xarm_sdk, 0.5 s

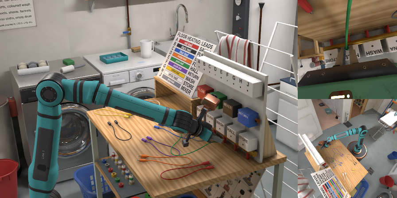R 751 -430 83, 81 -14 -57, 18 98 0, 13. Camera -379 -1627 932, 50 78 -37, 83 -56 -4
arm.set_servo_cartesian([750.8, -430.1, 83.3, 179.7, 54.9, 169.6])
arm.set_gripper_position(98)

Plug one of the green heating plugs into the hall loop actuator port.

arm.set_servo_cartesian([780.2, -430.8, 88.5, 180.3, 55.1, 170.6])
arm.set_gripper_position(0)
